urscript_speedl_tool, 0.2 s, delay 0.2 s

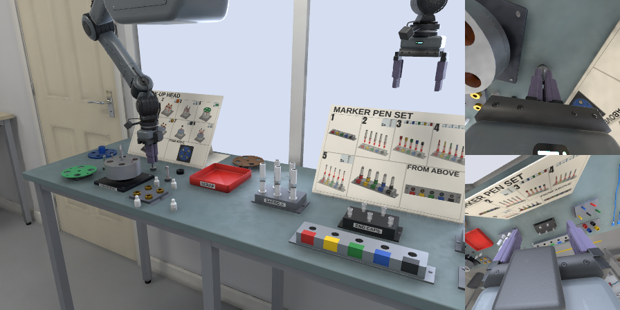R 488 137 964, 0 100 0, 74 0 -68, 94. L -315 449 1295, 0 100 0, 43 0 90, 9. Base. Camera 496, -1 32 95, 100 2 0

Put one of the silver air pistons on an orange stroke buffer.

speedl(in_tool([0.000, 0.000, 0.000, 0.00, 0.00, 0.00]), a=5) # right
rq_move(0) # right
speedl(in_tool([0.035, -0.048, -0.173, 0.00, 0.00, 0.00]), a=5) # left
rq_move(255) # left
set_base([0.000, 0.000, 0.00])
